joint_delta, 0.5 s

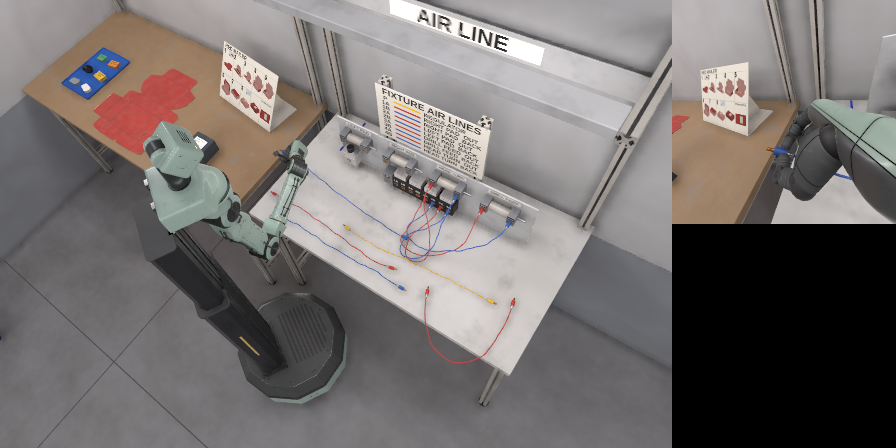R joints -42 5 100 36 -59 19, 382 500 152, -42 61 -67, 82 57 0, 1, tips 22 40 128, 25 67 131, 8 54 76, -14 52 68. Torso joints 805. Base. Camera 254 -1001 1925, 9 51 -86, 90 -41 -15

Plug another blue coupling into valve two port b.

R494508518525491525499t500504499i501496498m500499501r500500500 B500500500
